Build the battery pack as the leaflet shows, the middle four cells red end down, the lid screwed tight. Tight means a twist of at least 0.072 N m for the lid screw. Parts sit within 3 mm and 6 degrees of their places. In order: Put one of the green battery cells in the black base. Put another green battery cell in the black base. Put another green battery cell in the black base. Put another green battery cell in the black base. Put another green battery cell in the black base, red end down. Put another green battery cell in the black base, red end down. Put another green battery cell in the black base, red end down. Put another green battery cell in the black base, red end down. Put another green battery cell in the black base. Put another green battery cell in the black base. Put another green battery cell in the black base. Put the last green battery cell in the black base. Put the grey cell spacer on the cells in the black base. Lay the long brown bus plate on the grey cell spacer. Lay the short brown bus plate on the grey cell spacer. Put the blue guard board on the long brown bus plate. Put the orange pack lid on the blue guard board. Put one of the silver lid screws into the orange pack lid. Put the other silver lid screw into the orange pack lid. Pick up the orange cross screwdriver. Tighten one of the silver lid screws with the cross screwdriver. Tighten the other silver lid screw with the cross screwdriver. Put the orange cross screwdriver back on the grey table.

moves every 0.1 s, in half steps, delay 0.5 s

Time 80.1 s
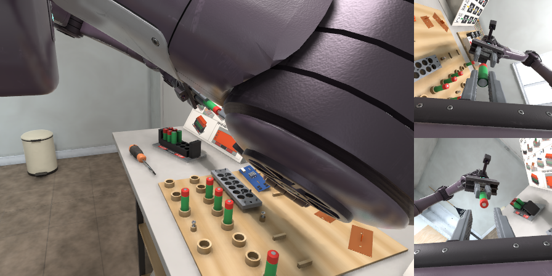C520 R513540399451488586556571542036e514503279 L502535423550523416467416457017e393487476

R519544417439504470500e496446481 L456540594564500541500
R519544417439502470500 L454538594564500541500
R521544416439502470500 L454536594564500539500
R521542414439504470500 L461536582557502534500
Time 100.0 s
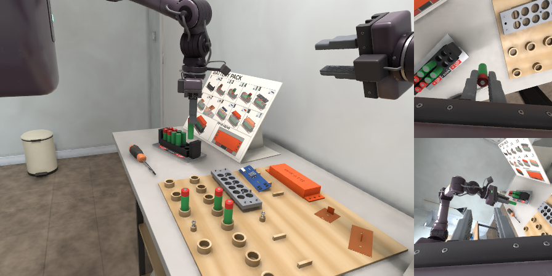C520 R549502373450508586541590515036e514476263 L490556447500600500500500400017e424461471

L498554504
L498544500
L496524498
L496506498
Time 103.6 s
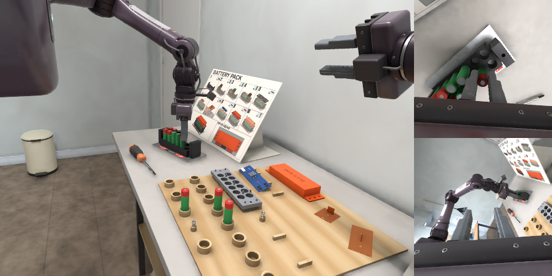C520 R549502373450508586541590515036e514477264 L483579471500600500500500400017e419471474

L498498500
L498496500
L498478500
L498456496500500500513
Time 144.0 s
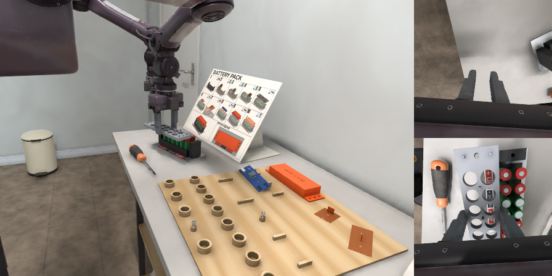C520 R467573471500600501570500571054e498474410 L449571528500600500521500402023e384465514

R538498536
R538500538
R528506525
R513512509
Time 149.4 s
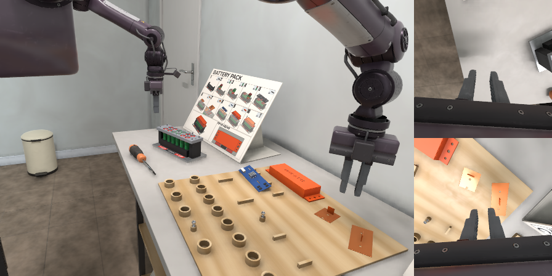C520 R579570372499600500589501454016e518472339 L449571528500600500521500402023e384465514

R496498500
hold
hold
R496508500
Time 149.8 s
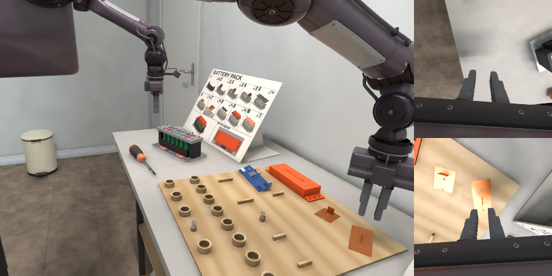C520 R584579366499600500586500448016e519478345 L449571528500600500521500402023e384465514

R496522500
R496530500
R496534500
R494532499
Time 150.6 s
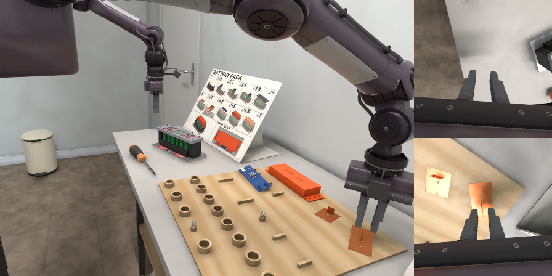C520 R585586366500600500586500448016e519482348 L449571528500600500521500402023e384465514

R496496500500500498484
hold
hold
hold
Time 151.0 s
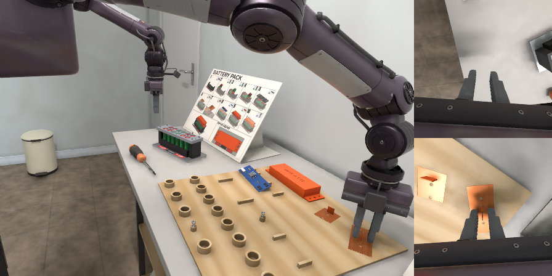C520 R585591366500600500586500449016e518486351 L449571528500600500521500402023e384465514

hold
hold
hold
hold
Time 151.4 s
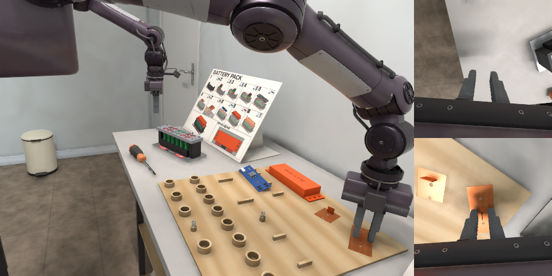C520 R585591366500600500586499449016e518486351 L449571528500600500521500402023e384465514

hold
hold
R492496501
R490494501
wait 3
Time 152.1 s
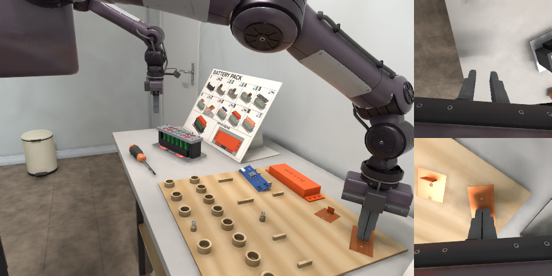C520 R585591366500600500586499449000e518486351 L449571528500600500521500402023e384465514

R496474500e506484505 L496484500
R496448500 L494466503
R494414499 L478452518500494500500
R487396505 L460446532500488500500
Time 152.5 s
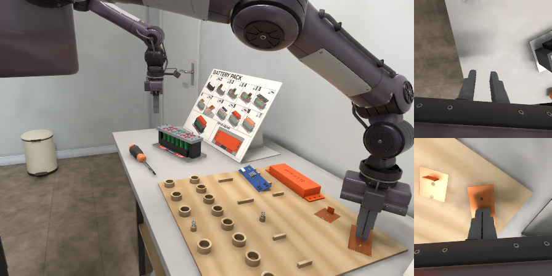C520 R584591366500600500586499449000e518486349 L449571528500600500521500402023e384465514

R463406530500490502500 L451448543500484500500
R436434560500480502500 L451458549500484500500
R422468578500474500500e496478483 L460472540498488500500
R415490586500472500500e500484500 L473482525498492500500
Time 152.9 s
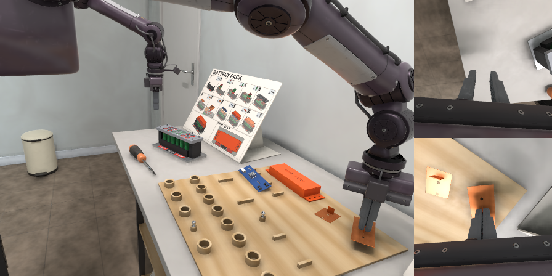C520 R584583366501600500586499449000e519481347 L448566529500600500522500402023e383463514

R413498587500470502500 L487490513
R412500589500470502500
R411500587500472500500
R409498587502472500500
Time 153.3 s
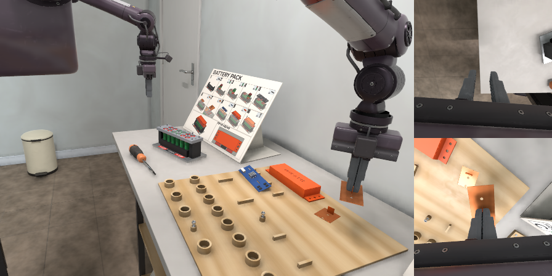C520 R575566375501600500590500457000e517471337 L439556538500600500533500406023e374459514

R411498587502470500500e509496551
R411498587500470500500e509494565
R410498589500470502500e509498571
R412498589500470502500e504502581
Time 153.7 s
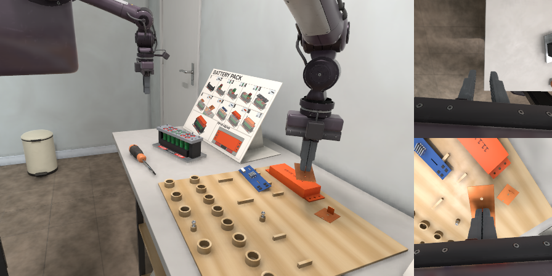C520 R557566395500600499598500479000e517469338 L437554541500600500535500406023e372458514

R413500585500472500500e499504584
R413498585500472500500e495500588
R411496587502470500500
R411498585502470500500
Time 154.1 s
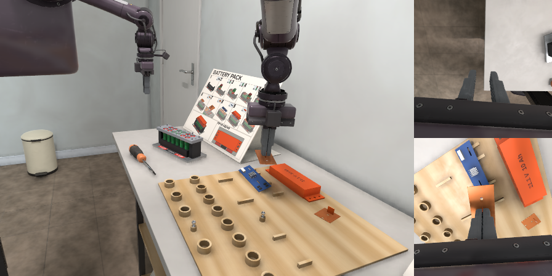C520 R537566415501600500600499501000e519468347 L437554541500600500535500406023e372458514

R413500585500472500500
R413498587500472500500e465502601
R413498587500470500500e455502602
R415498586500470500500e450504597
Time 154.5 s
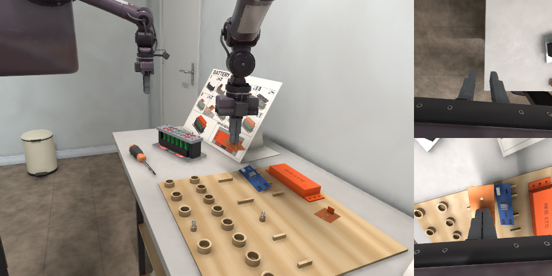C520 R519566436500600500597500524000e520468365 L437554541500600500535500406023e372458514

R413498583500470500500e438504596
R415498584502470500500e428502591
R420500578502472500500
R431502567502474500500
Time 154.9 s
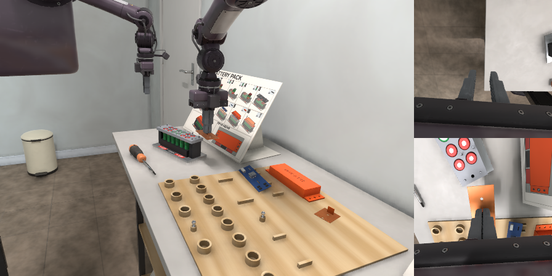C520 R500566456500600500589500545000e514469386 L436555541500600500535500406023e372458514

R453514543502484500500
R478522520
R491516505
R500504498500500500500
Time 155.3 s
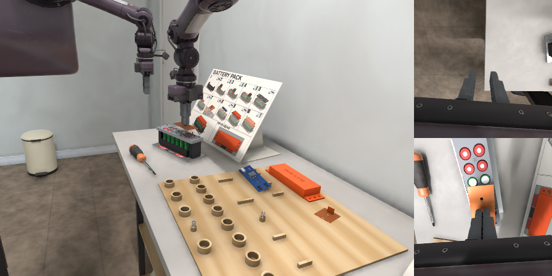C520 R481566475500600500577500564000e501469407 L436555541500600500535500406023e372459514

L498498496
hold
hold
hold
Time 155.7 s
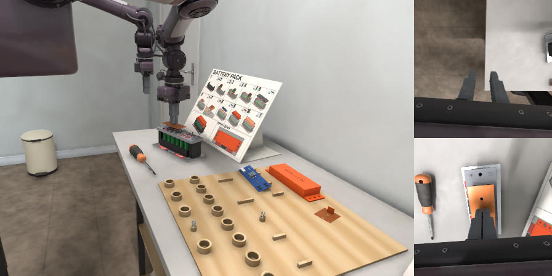C520 R472570485500600500570500571000e490472417 L436554541500600500535500406023e372459514

hold
R505500492 L501498494
hold
hold
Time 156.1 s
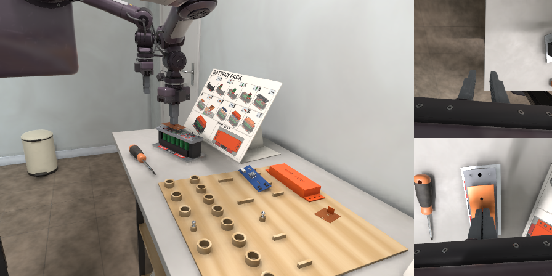C520 R472570485500600499570500571000e489473418 L436554541500600500535500406023e371459514

hold
hold
R498502496
R498506496
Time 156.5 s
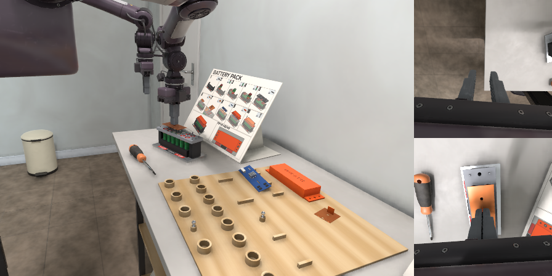C520 R473570484500600500570500571000e490473418 L436554541500600500535500406023e371459514

R500508496
R500508496
R500510496
R498510496
R498508496
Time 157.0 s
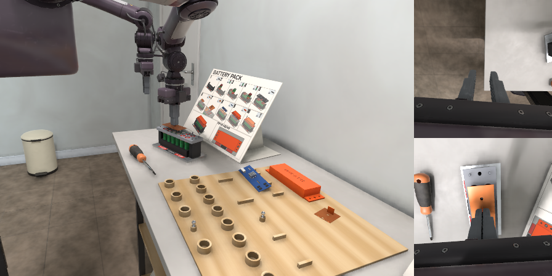C520 R473571484500600500570500571000e490473417 L436554541500600500535500406023e371459514

R500506496
hold
hold
L500498498
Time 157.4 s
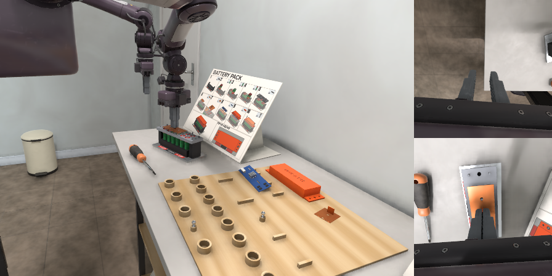C520 R473573484500600500570500571000e489474418 L436554541500600500535500406023e371459514

hold
R500498496
hold
hold
hold
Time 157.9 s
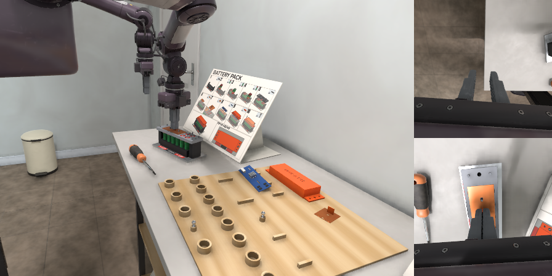C520 R473574484500600500570500571000e489475418 L436554541500600500535500406023e372459514

R500498496500500500514
hold
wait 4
R498490496
R498468498
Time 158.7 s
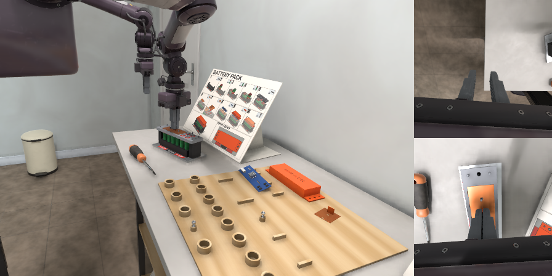C520 R473574484500600500570500571000e489475418 L436554541500600500535500406023e372459514

R512456485
R547464455
R578478428502502500500
R593488415502504500500
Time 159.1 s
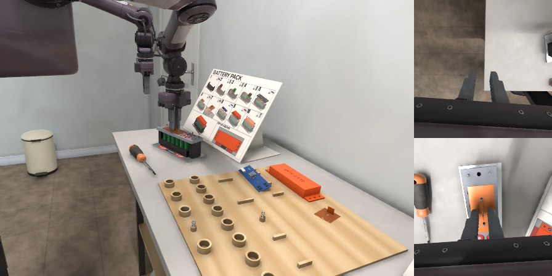C520 R473574484500600499570500571014e489475418 L436554541500600500535500406023e372459514

R598496412500504500500e562486422
R596500411498504500500e552488423
R591498413498504500500e547490418
R593498413500504500500e539488418
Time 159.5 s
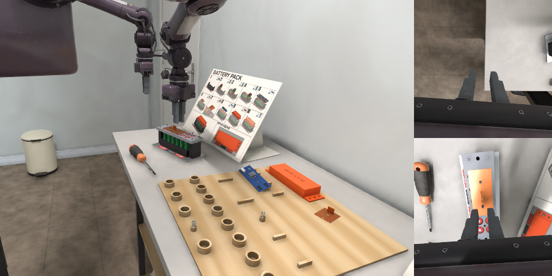C520 R479566478500600500570500571014e495471413 L436554541500600500535499406023e372459514

R598498412500504500500
R598500412
R598500410500504500500
R596500411500504500500
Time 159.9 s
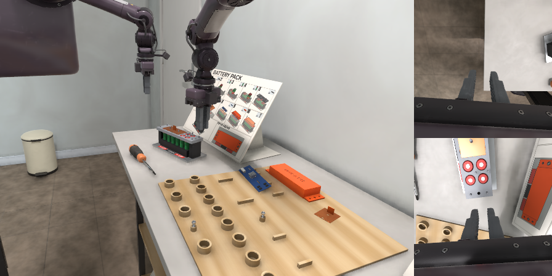C520 R500566459500600500573500569014e510468394 L437554541500600500535500406023e372458514

R595498413500504500500e506492442
R595498413500504500500
R595498413500504500500
R594498411498504500500
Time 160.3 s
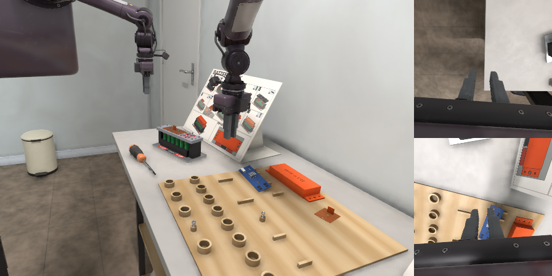C520 R521566440500600500574500567014e518465374 L436554541500600500535500406023e371459514

R594498411498504500500
R595498413500504498500
R593502417500504498500
R584506424500504500500
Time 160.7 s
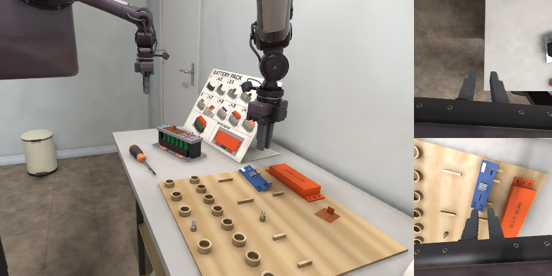C520 R543566420500600501576500565014e519464358 L437554541500600500535500406023e371459514

R567518439
R542536460
R518548480e502544524
R505550492
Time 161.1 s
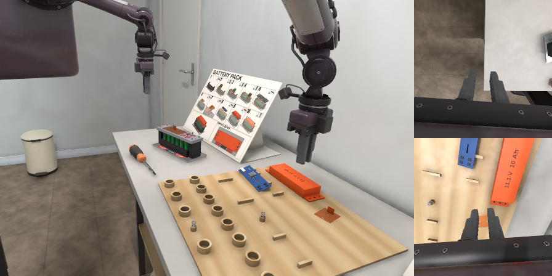C520 R564566401500600500578500562014e519465349 L437554541500600500535500406023e371459514

R496540496
R496518500
hold
R496498500
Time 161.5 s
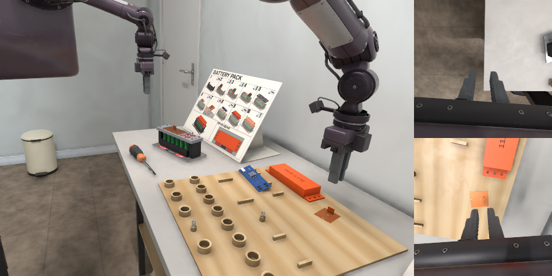C520 R577572389499600500579500561014e520470351 L437554541500600500535500406023e371459514

hold
hold
hold
R496498500
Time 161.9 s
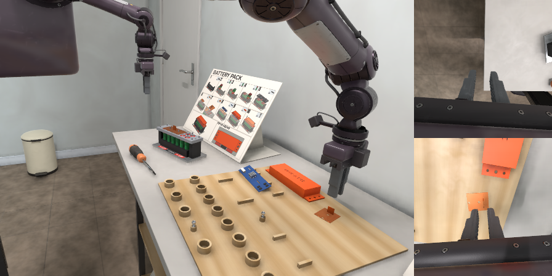C520 R577579389500600500579500561014e520476353 L437554541500600500535500406023e371459514

R494498501
hold
R496496498
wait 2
R498510500500502500500
R498522500
